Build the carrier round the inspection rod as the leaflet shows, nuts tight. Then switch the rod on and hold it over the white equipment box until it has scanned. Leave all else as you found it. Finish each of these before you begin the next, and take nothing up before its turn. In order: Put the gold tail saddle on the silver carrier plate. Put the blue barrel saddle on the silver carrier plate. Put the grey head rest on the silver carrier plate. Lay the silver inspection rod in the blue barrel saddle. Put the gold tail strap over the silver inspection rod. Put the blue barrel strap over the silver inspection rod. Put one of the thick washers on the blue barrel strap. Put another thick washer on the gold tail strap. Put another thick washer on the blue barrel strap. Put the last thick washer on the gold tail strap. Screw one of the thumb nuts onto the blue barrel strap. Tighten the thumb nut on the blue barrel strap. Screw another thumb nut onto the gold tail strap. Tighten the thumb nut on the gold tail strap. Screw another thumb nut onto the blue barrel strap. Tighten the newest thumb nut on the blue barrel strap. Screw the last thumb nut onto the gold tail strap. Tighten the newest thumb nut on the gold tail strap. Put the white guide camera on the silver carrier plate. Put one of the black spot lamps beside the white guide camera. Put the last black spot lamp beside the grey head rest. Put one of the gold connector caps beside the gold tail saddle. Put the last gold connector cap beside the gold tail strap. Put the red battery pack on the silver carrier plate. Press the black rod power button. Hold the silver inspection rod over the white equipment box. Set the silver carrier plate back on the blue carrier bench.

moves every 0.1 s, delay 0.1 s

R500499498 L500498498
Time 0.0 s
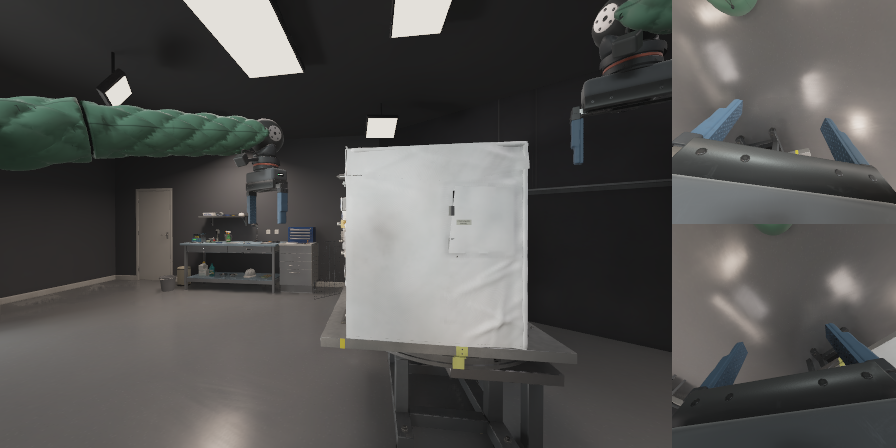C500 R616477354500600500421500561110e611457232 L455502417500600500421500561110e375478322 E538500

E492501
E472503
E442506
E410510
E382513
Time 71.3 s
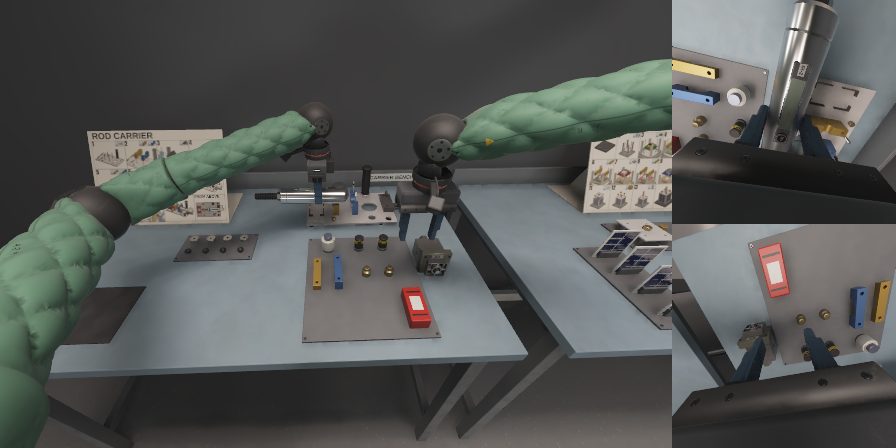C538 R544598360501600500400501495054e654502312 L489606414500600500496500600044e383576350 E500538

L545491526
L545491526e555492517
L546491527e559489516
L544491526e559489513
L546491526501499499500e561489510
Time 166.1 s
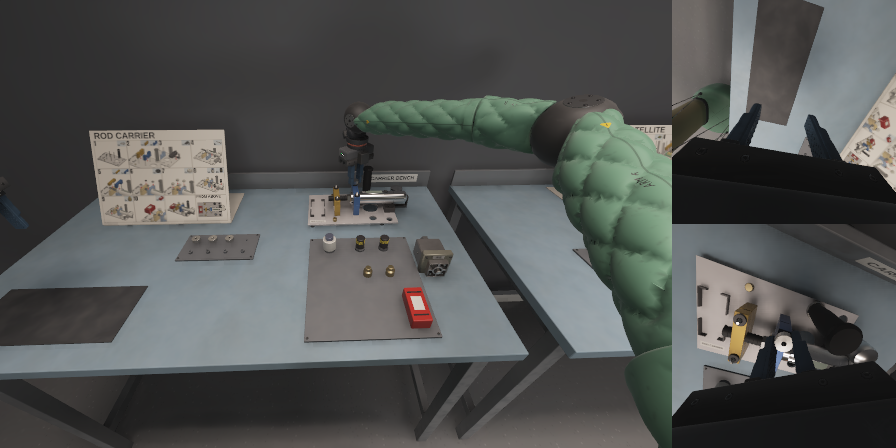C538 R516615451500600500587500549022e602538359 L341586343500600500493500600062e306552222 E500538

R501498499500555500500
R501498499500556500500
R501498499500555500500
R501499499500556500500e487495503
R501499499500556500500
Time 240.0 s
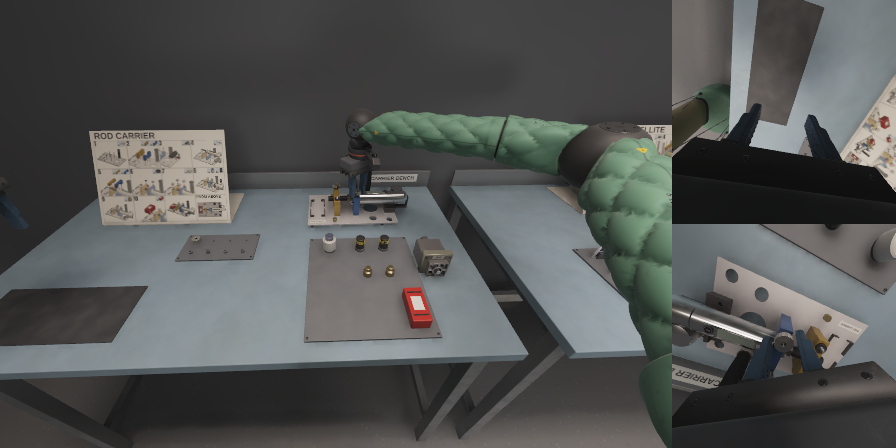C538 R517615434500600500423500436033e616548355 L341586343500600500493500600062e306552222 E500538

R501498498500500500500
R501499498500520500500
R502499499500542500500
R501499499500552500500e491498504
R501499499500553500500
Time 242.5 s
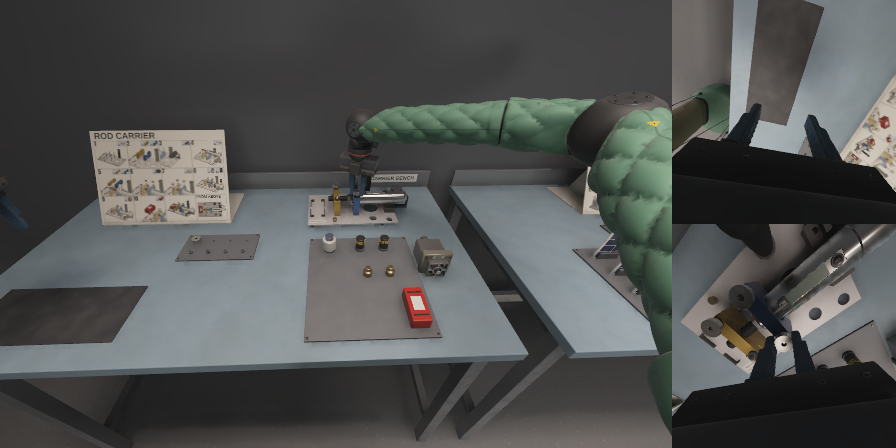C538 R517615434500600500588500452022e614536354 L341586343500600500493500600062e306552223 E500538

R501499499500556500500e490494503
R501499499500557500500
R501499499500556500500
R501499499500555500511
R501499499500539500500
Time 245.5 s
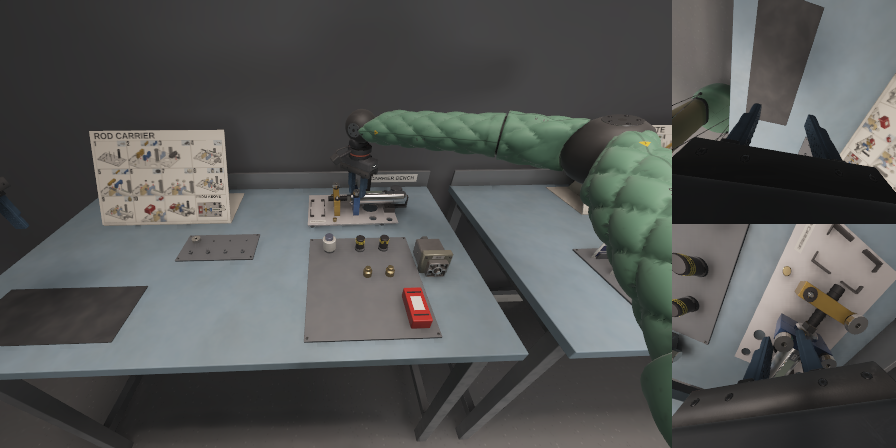C538 R517615434500600500421500561033e616545355 L341586343500600500493500600062e306552223 E500538

R501499499500446500500e495505502
R501499499500447500500
R501498499500453500467
R501499498500473500500
R501498499500489500500
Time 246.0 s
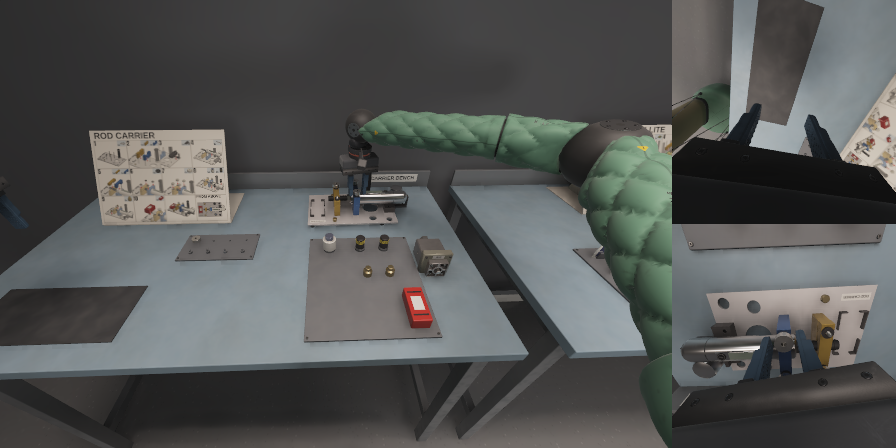C538 R517615434500600500405500469033e616547355 L341586343500600500493500600062e306552223 E500538

R501498499
hold
hold
hold
hold
R501498499500523500500
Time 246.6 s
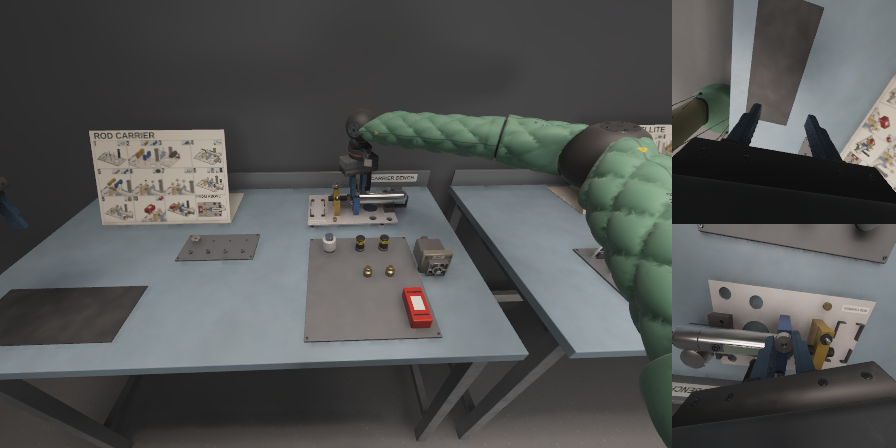C538 R517615433500600500408500460022e616548355 L341586343500600500493500600062e306552222 E500538

R501498499500546500500e491498504
R501498499500555500500
R501498499500556500500
R501498499500557500500
R501498499500556500500e492496503
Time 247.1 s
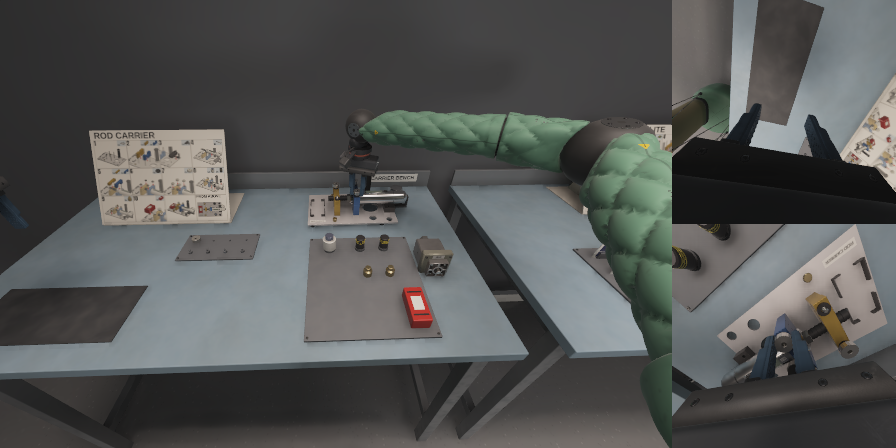C538 R517615434500600500410500543022e616546355 L341586343500600500493500600062e306552223 E500538

R501498499500556500500
R501498499500555500500
R501498499500556500500
R501498499500555500500
R501498499500555500500e492497503
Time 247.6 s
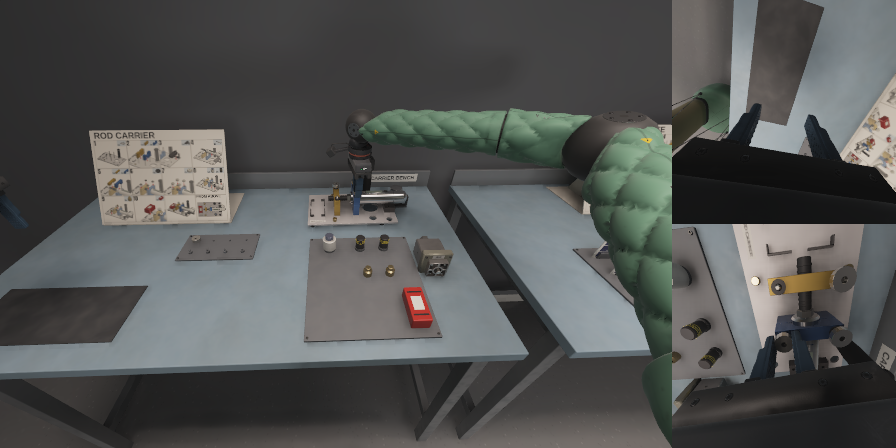C538 R517615434500600500492500600022e616544355 L341586343500600500493500600062e306552223 E500538

R501498499500556500500
R501498499500556500500
R501498499500556500500
R501498499500557500500e491494503
R501498499500556500500
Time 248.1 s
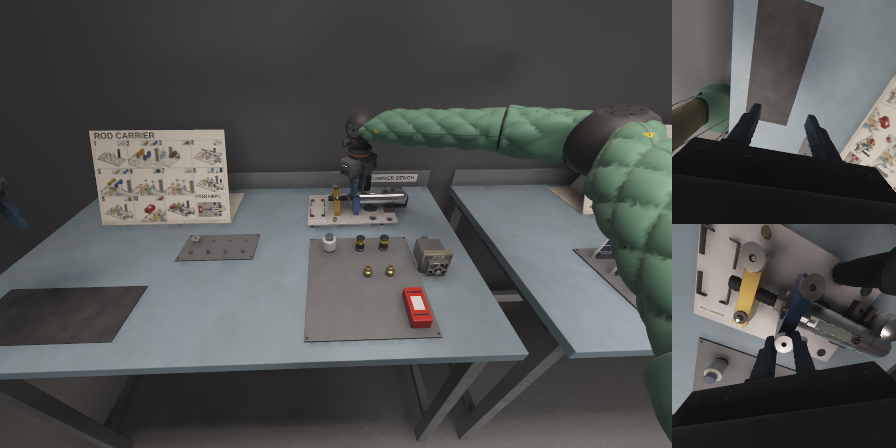C538 R517615434500600500583500556022e615541355 L341586343500600500493500600062e306552223 E500538

R501498499500556500500
R501498499500555500500
R501498499500556500500
R501498499500493500500
hold
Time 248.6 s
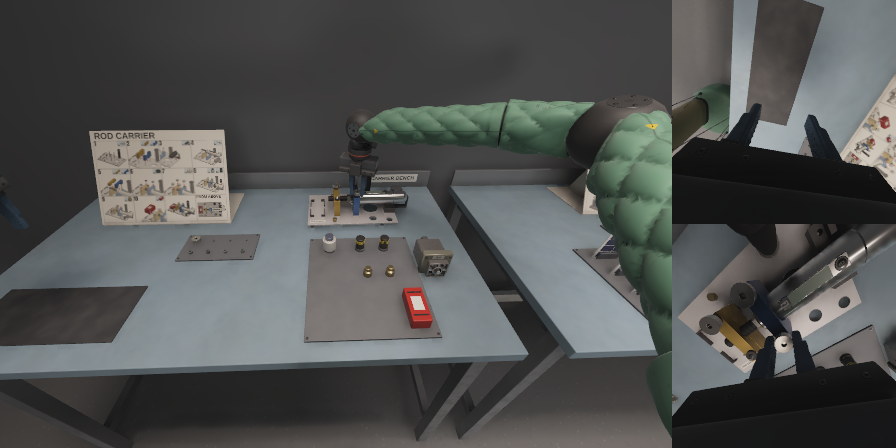C538 R517615434500600500594500465023e614538354 L341586343500600500493500600062e306552223 E500538

hold
hold
hold
R501499498500521500500e492499503
R501499498500543500516
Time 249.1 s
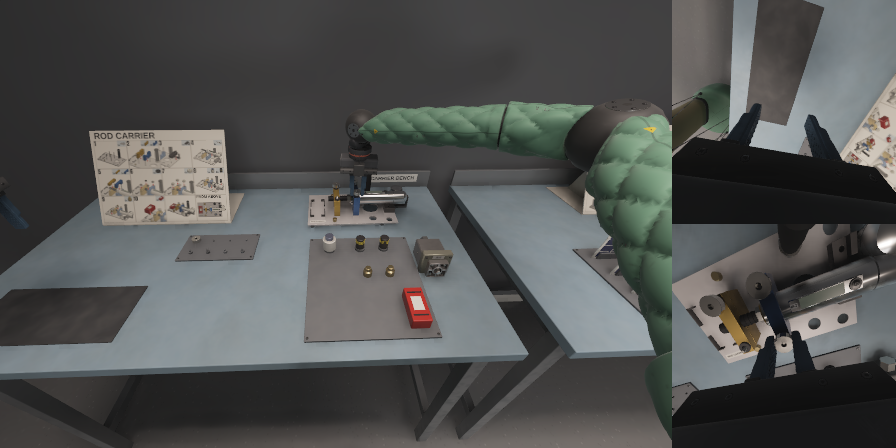C538 R517615434500600500599500490023e615539354 L341586343500600500493500600062e306552222 E500538

R501499499500536500500
R501498500500516500500
hold
hold
hold
hold
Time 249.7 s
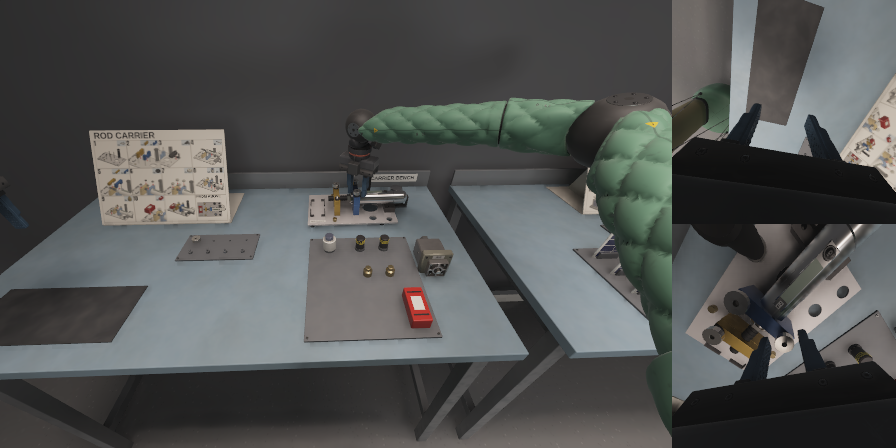C538 R517615434500600500588500452038e614537354 L341586343500600500493500600062e306552223 E500538

hold
R501498499
R501491499
R500481498
R491473495501493500500
R480470492500483500500
R468477489500471500500
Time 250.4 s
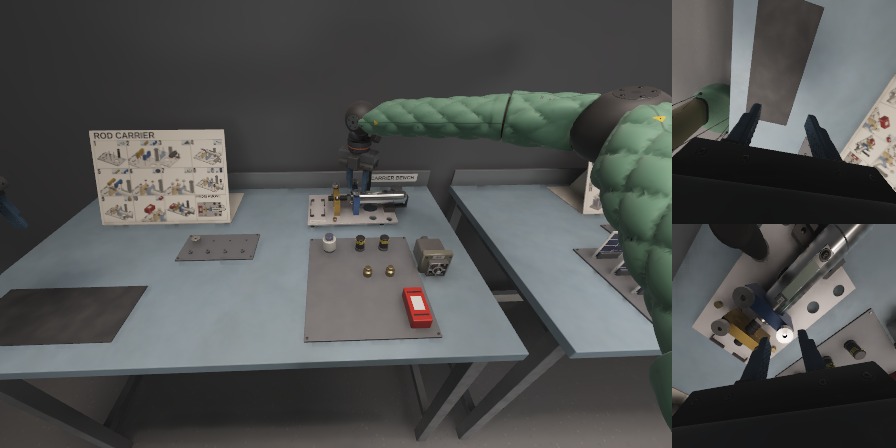C538 R515608433500600500589500455038e614534354 L341586343500600500493500600062e306552222 E500538

R458486487500462500500e468500512
R453492485500458500500e464502513
R452492484500457500500e462504513
R452493483500457500500e461506512
R451493484500457501500e458506512
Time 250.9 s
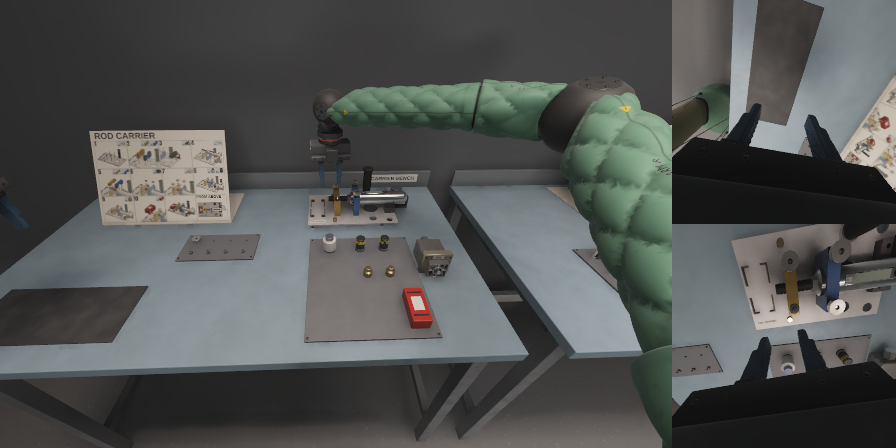C538 R493601426500600500597500522038e600532359 L341586343500600500493500600062e306552223 E500538

R453493484500458501500
R451492483501456500500
R452493484501457500500
R451493484500457500500
R451493484500457500500
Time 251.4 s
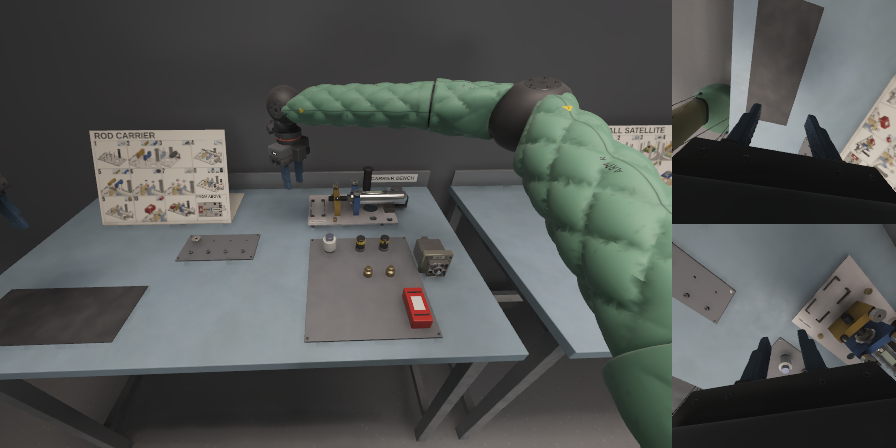C538 R466598418500600500550499586038e581533363 L342586343500600500493500600062e306552223 E500538

R451493483500457500500
R451493483500456501500
R453492484500458501500
R452492484500458500500
R453493484501458500500
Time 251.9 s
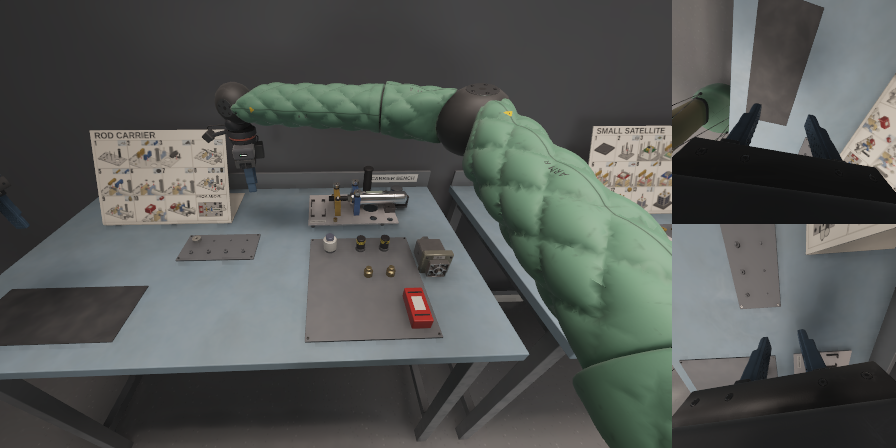C538 R439595409500600500471500596038e559536364 L342586343500600500493500600062e307552223 E500538

R452494484501457500500
R451493483500456500500
R452492484500457500500
R454493485500458501500
R459498486500459501500
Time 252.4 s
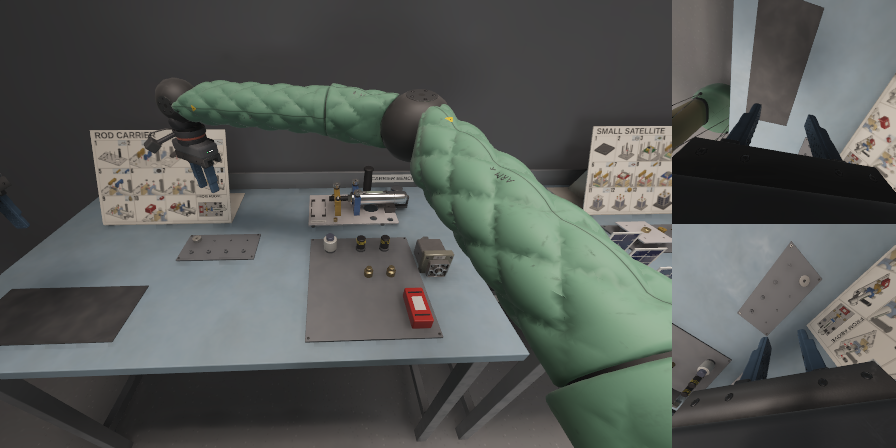C538 R412592401500600500411500545038e534538362 L342586343500600500493500600062e307552223 E500538

R466505488501462500500
R478515492501477500500
R486523494500491501500
R494528497
R499530498
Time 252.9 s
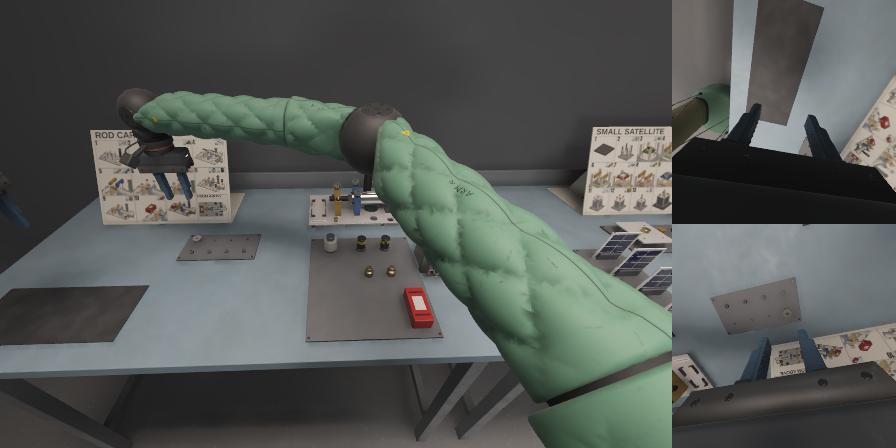C538 R396598396500600500400500494038e518543358 L343586343500600500493500600062e307552224 E500538

R501531498
R501531498
R501530499
R501530499
R501526499
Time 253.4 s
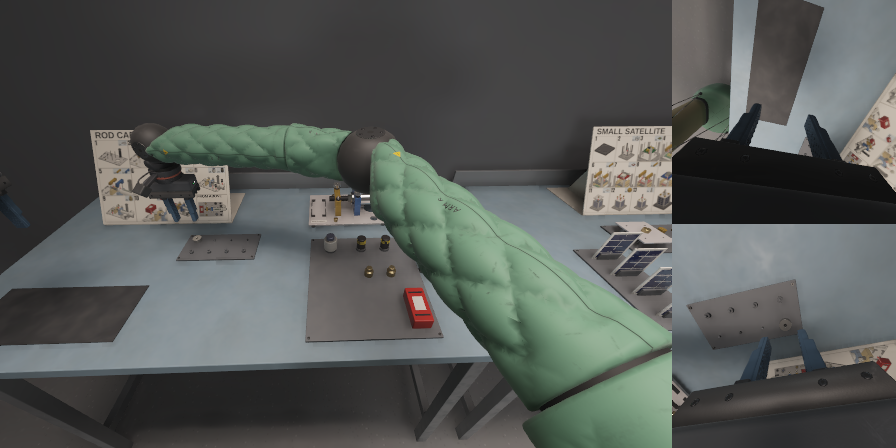C538 R395616396499600500400499494038e517552358 L342586343500600500493500600062e307552223 E500538

R501522499
R501512499
R502503499
hold
hold
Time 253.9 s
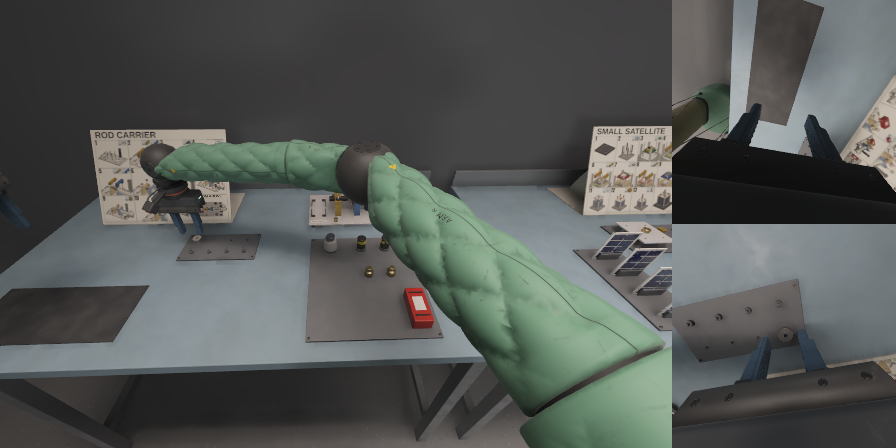C538 R395626396499600500400499494038e517558358 L342586343500600500493500600062e307552223 E500538

R500503502
R500509505501501499500
R500514504
R500516503
R501515500
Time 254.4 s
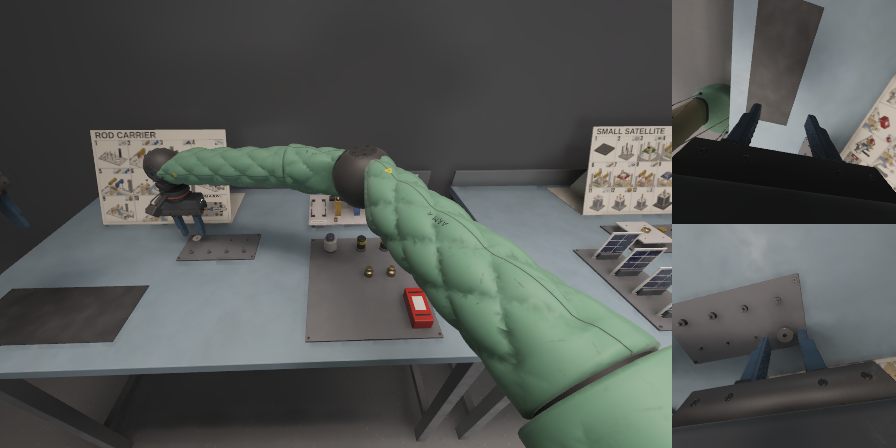C538 R395630398501600501400501495038e515560357 L342586343500600500493500600062e307552223 E500538

R501512499
R502506499
hold
R501498499
R501498499500500500462
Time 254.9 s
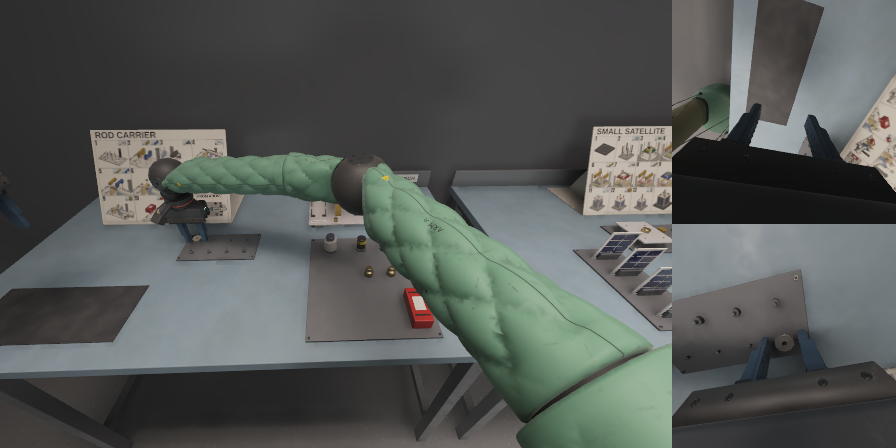C538 R395636398500600501400500495038e515563357 L342586343500600500493500600062e307552223 E500538

R501498499
hold
hold
hold
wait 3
R501487499
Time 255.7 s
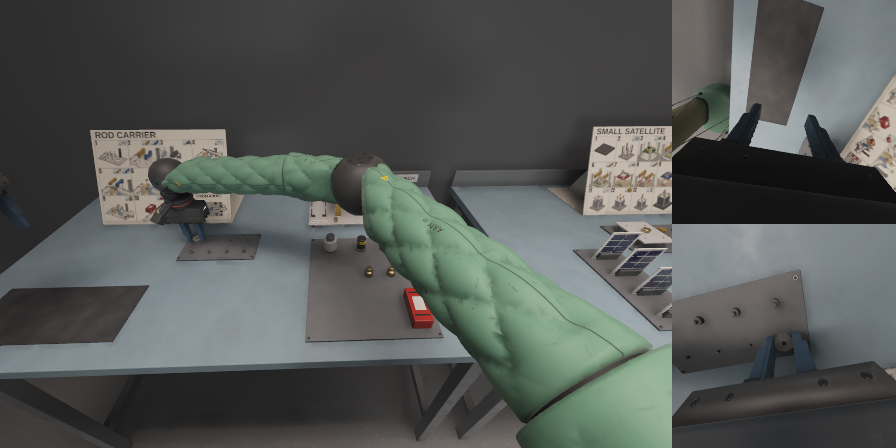C538 R395636398500600500400500495024e515563357 L342586343500600500493500600062e307552223 E500538

R503475499
R510464501
R520460504
R534467510
R546481514
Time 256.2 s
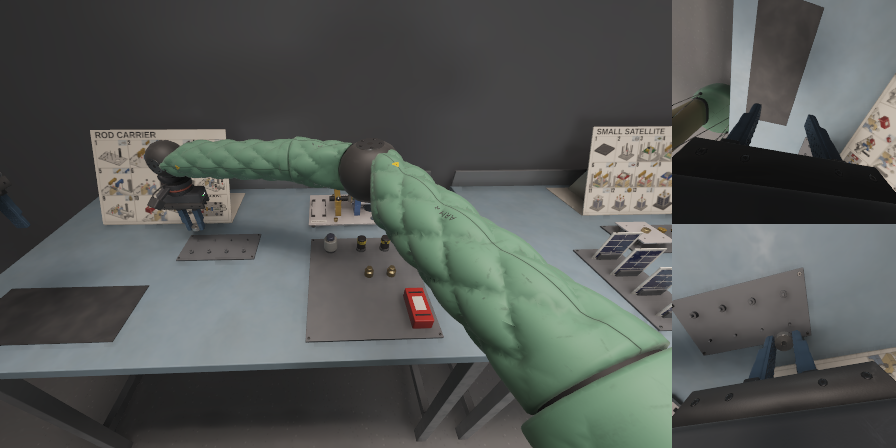C538 R399622399500600501400500495024e520555359 L343586343500600500493500600062e307552223 E500538

R552489515
R552492515
R553493516
R553493515e537497505
R554492516
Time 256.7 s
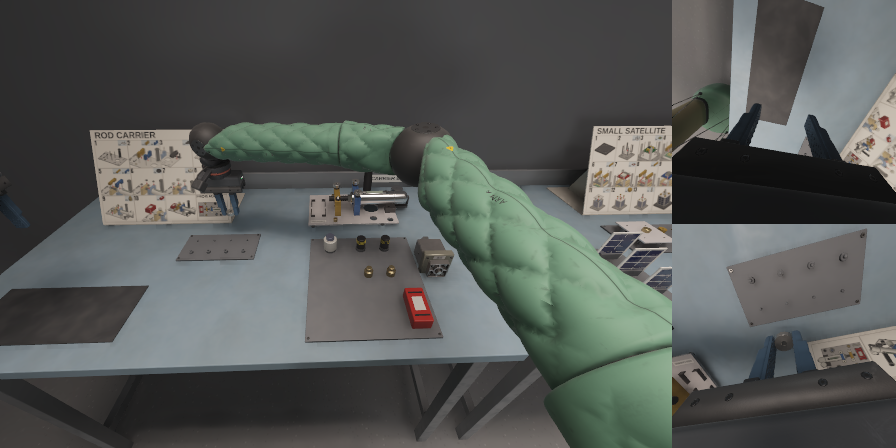C538 R425616408500600501400500495024e545551365 L342586343500600500493500600062e307552223 E500538

R553492515
R554494515499500500500
R554494516
R552493516
R552493515
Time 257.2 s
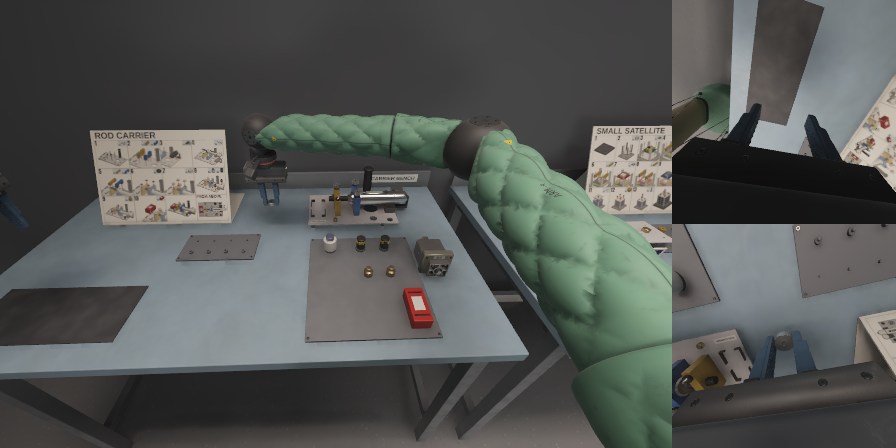C538 R453613417500600500400500494024e570549366 L342586343500600500493500600062e306552223 E500538

R552493515
R553493515
R553492516
R553493516
R551494515e526498493
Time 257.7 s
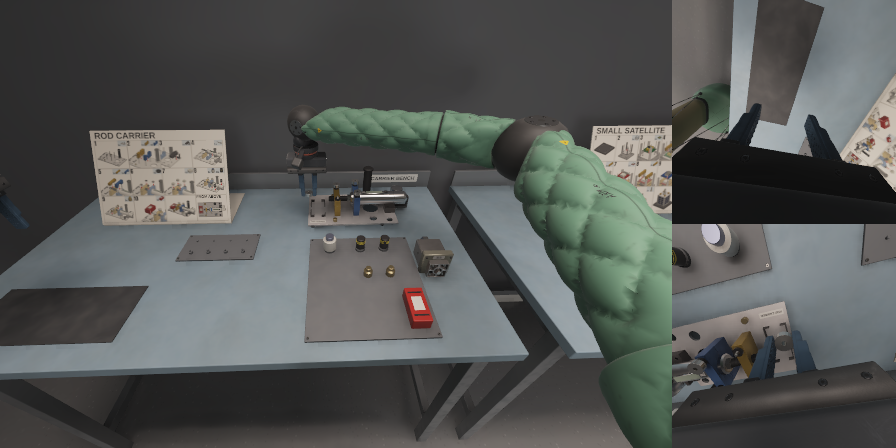C538 R481610426500600500400500494024e592548363 L342586343500600500493500600062e306552223 E500538

R546497513
R532504509
R515513503
R505510500
R502502500
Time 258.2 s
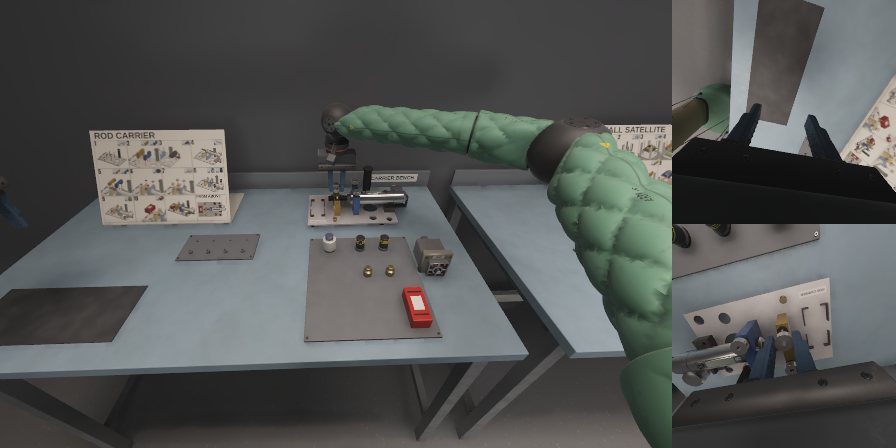C538 R500612432500600500400500494024e604548359 L341586343500600500493500600062e306552223 E500538

hold
hold
hold
hold
R501500499
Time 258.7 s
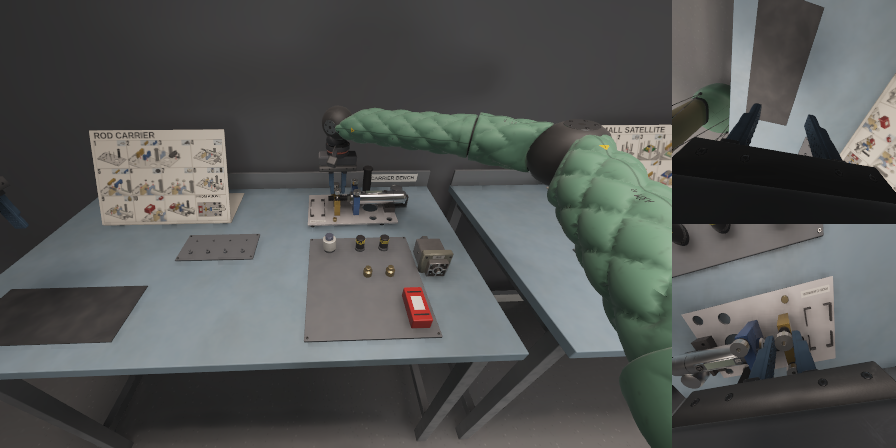C538 R501613433500600500400500495024e605548359 L341586343500600500493500600062e306552223 E500538

R501502498
R501504498
R501504499
R501504499
R501503499
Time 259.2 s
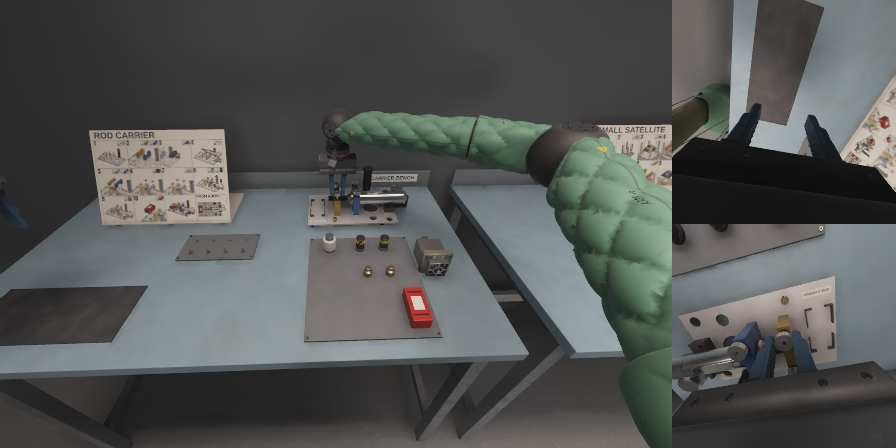C538 R501615433500600500400500495024e605549359 L341586343500600500493500600062e306552223 E500538

R501502499
R501500499
R501500499
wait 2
R501500499500523500500
R501500499500546500500
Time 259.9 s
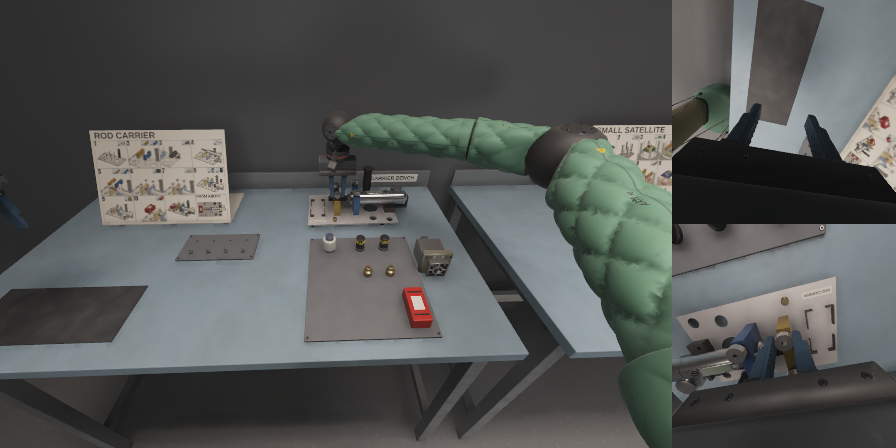C538 R501616433500600500400500498024e605550360 L341586343500600500493500600062e306552223 E500538

R501501499501556501500
R501501499501557500500e493499502
R501501499500556500500
R501501499500557500500
R501501499500556500500
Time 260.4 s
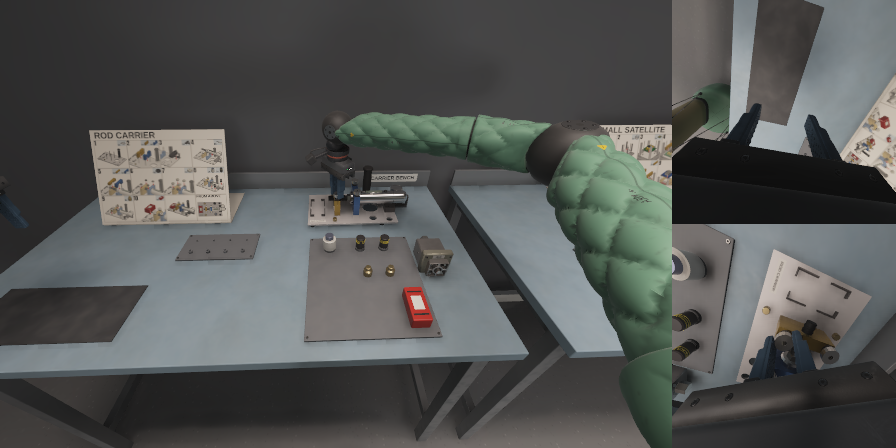C538 R501616433500600500447500585024e604549360 L341586343500600500493500600062e306552223 E500538

R501501500500556501500
R501501499500556501500e492499503
R501501499500557500500
R501501499500557500500
R501501499500557500500
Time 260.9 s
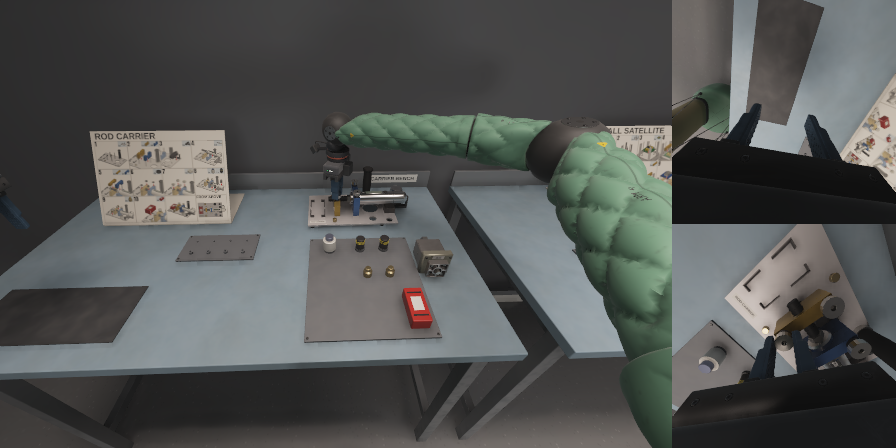C538 R501617433500600500547500588024e604547360 L341586343500600500493500600062e306552223 E500538

R502501499500557500500
R502501499500556500500
R502501499500557500500e491498503
R501501499500556500500
R501501499500557500500
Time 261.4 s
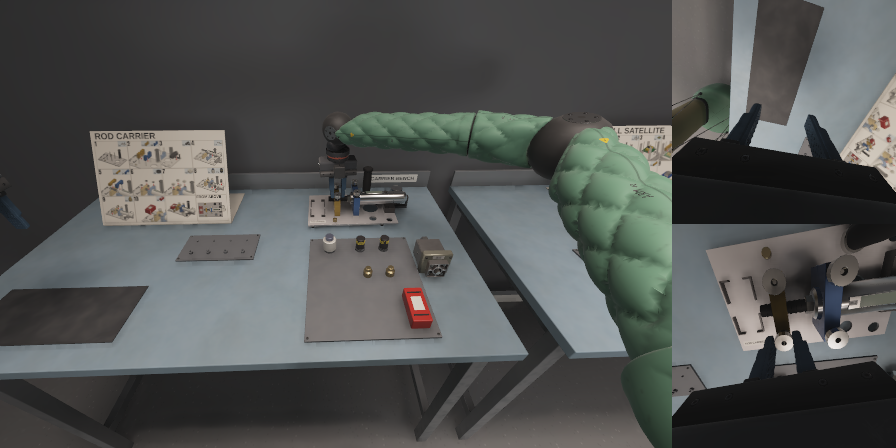C538 R501617433500600500600500503024e604546360 L341586343500600500493500600062e306552223 E500538

R501501499500556500500
R501501499500557500500e492498502
R501501499500556500500
R501501499500556500500
R501501499500556500500
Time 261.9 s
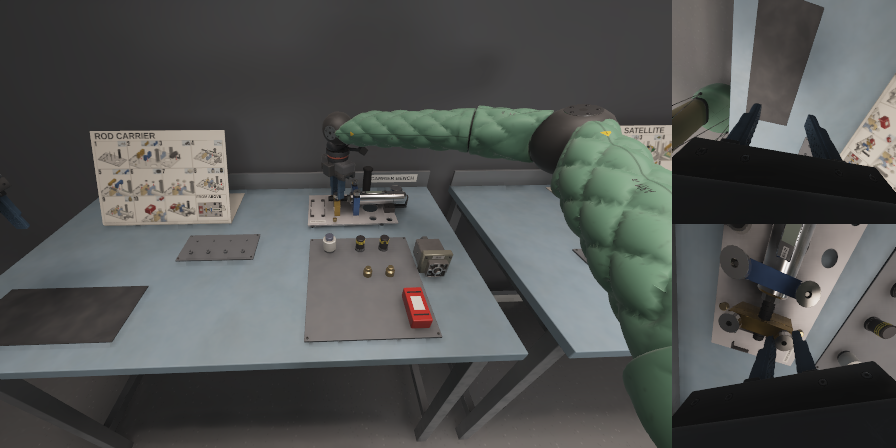C538 R501617433500600500553500415024e603542360 L341586343500600500493500600062e306552223 E500538

R501501499500557500500
R501501499500552500510e493496501
R501501499500532500509
R500501499500505500500
R500500499501476500500
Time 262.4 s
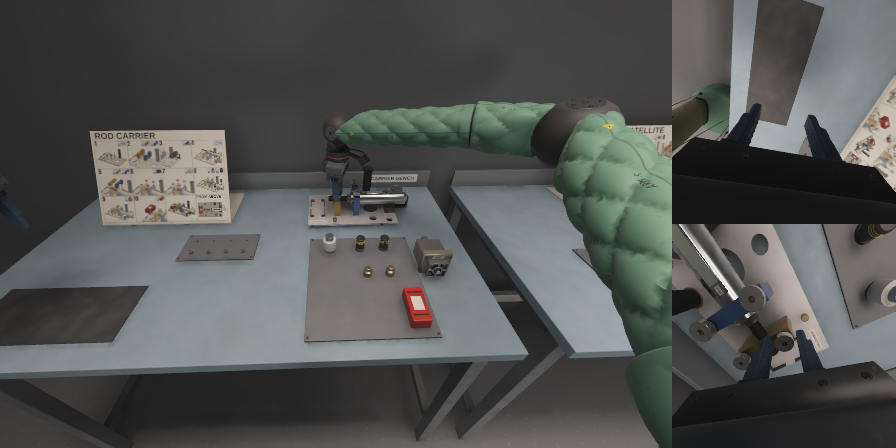C538 R501617433500600500477500403034e603539359 L341586343500600500493500600062e306552223 E500538

R501497498501455500500
R501497498500447500500
R501498499500445500500
R501499499500445500500
R501499499500444500500
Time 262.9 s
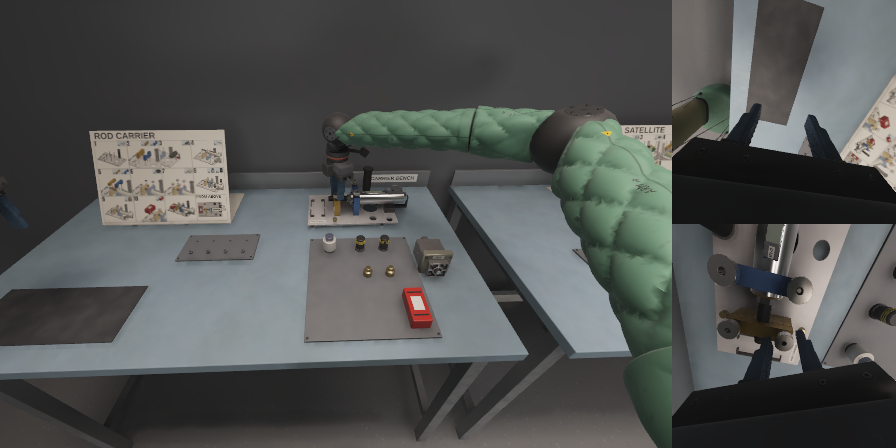C538 R501617433500600500559500419033e603542359 L341586343500600500493500600062e306552223 E500538

R501499499500445500500e493507503
R501498499500444500500
R501498499500445500500
R501499499500445500500
R501499499500446500500
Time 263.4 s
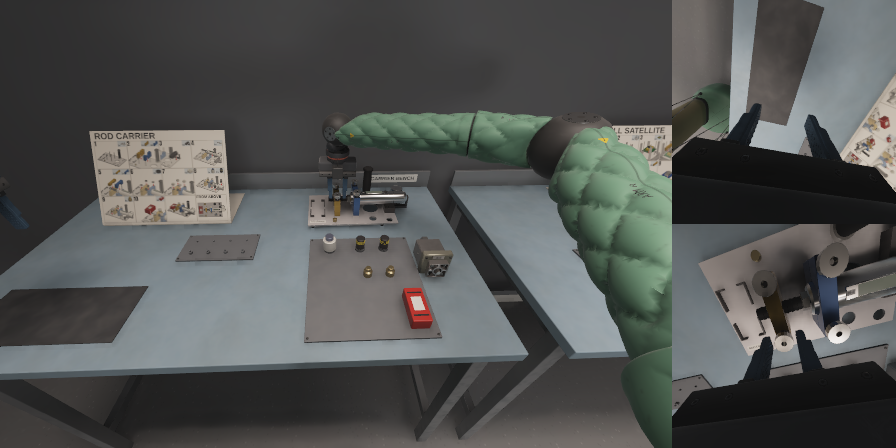C538 R501617433500600500600500510033e604545359 L341586343500600500493500600062e306552222 E500538

R501499499500444501500e494505502
R501499499500445501500
R501498499501444500500
R501498498501445500500
R501499498500445500500
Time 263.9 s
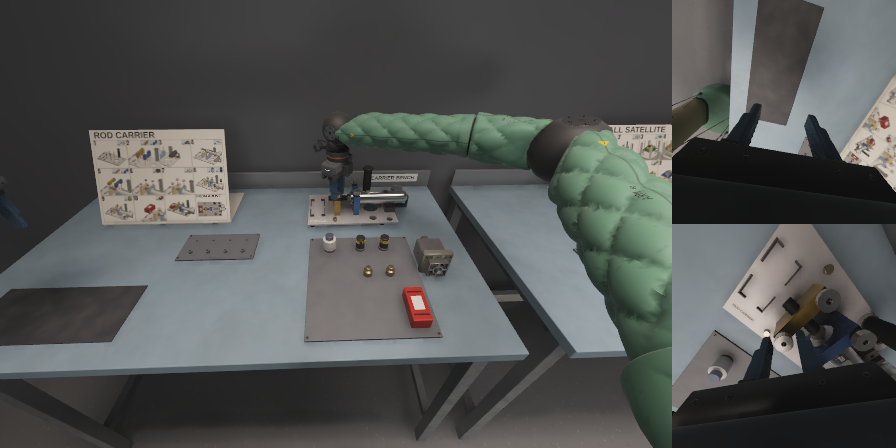C538 R501617433500600500541500591033e604547359 L341586343500600500493500600062e306552223 E500538

R501498499500445500500
R501498500500444500500
R501498499500445500500
R501499499500446500500e492504503
R501499499500444500500
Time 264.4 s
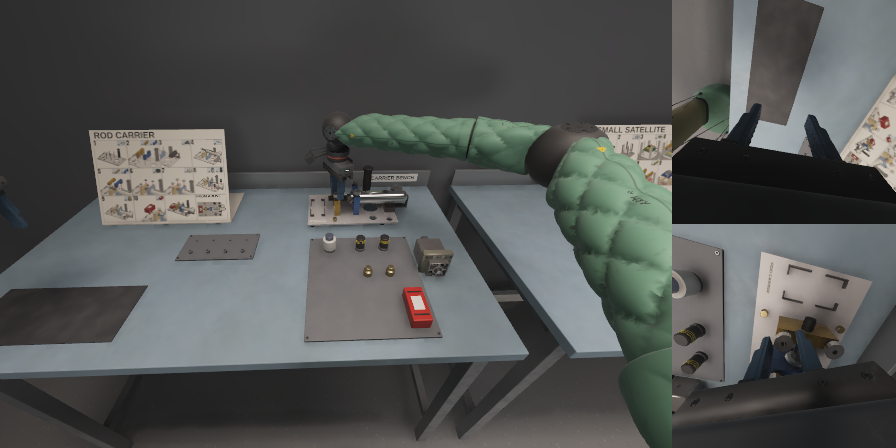C538 R501617433500600500443500582033e605550359 L341586343500600500493500600062e306552223 E500538

R501498499500444500500
R501499498500445500500
R501498499500445500500
R501499499500444500500
R501499499500444500500e493502502
